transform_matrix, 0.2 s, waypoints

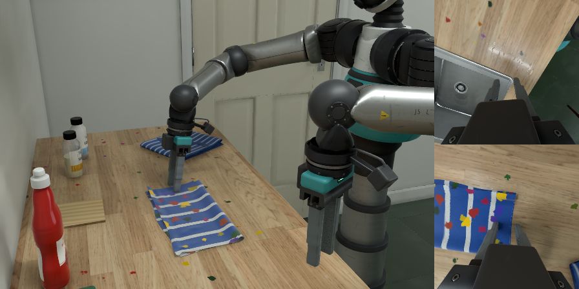R 480 -160 924, 16 6 -99, 11 -99 -5, 35. L 368 376 1050, 0 0 -100, -87 -49 0, 30. Camera 685 864 1445, -28 -89 -37, -95 30 0
right matrix: 0.981 0.108 0.160 0.480 0.099 -0.993 0.062 -0.160 0.166 -0.045 -0.985 0.924; gripper: 0.035
left matrix: 0.486 -0.874 -0.002 0.368 -0.874 -0.486 0.002 0.376 -0.002 0.001 -1.000 1.050; gripper: 0.030

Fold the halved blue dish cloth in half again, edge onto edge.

right matrix: 0.982 0.103 0.155 0.480 0.093 -0.993 0.069 -0.154 0.162 -0.054 -0.985 0.920; gripper: 0.018
left matrix: 0.484 -0.875 -0.007 0.369 -0.875 -0.484 0.004 0.376 -0.007 0.004 -1.000 1.049
